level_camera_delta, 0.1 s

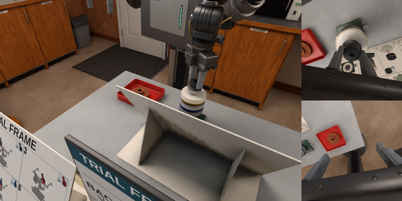R -188 183 777, 0 100 0, -76 0 65, 110. L 159 369 558, 0 100 0, 39 0 -92, 37. Camera 553, 1 63 78, 100 -1 0

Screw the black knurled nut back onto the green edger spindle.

R500500499 L499503500500544500465
